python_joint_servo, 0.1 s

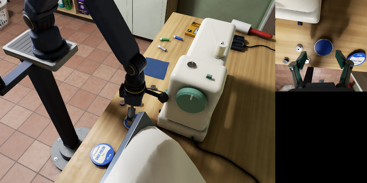R joints 15 39 4 106 -5 36 -18, 520 -86 908, 0 0 -100, 17 -99 0, 85. Camera 706 -486 1525, -27 60 -75, 91 42 1
arm.servo_j([0.262, 0.685, 0.072, 1.842, -0.079, 0.620, -0.314])
arm.gripper.move(0.085)

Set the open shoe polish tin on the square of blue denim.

arm.gripper.move(0.096)
